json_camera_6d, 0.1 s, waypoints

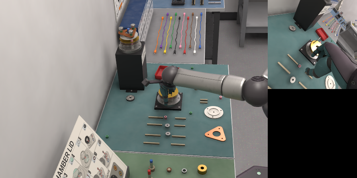R 139 46 1697, 8 79 60, -9 -59 80, 26, tips 15 18 125, 15 75 126, 6 44 74, -10 40 66, -22 39 60. Base. Camera 1180, -8 -80 -60
{"arm": {"position": [0.139, 0.046, 1.697], "rotation": [-0.992, 0.123, -0.023, -0.092, -0.595, 0.799], "gripper": 0.026, "thumb": [0.015, 0.018, 0.125], "index": [0.015, 0.075, 0.126], "middle": [0.006, 0.044, 0.074], "ring": [-0.010, 0.040, 0.066], "little": [-0.022, 0.039, 0.060]}, "base": [0.000, 0.000, 0.000]}

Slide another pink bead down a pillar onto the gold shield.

{"arm": {"position": [0.142, 0.069, 1.713], "rotation": [-0.985, 0.157, -0.070, -0.150, -0.584, 0.798], "gripper": 0.018, "thumb": [0.015, 0.024, 0.124], "index": [0.015, 0.069, 0.126], "middle": [0.006, 0.044, 0.075], "ring": [-0.010, 0.040, 0.066], "little": [-0.021, 0.039, 0.059]}, "base": [0.000, 0.000, 0.000]}
